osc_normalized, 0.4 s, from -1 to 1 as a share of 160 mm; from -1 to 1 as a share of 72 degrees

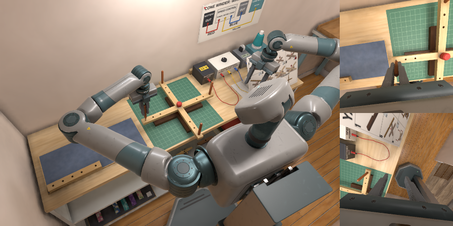R 407 -351 249, -3 14 -99, -97 -25 0, 60. L 546 197 147, 0 0 -100, 9 -100 0, 13. Base. Camera -155 410 1101, 54 -27 -80, -42 -90 3

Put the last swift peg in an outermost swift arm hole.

[0.000, 0.000, 0.000, 0.000, 0.000, 0.000, 0.06, 0.002, 0.008, -0.005, 0.000, 0.000, 0.000, 1.00, 0.000, 0.000, 0.000]
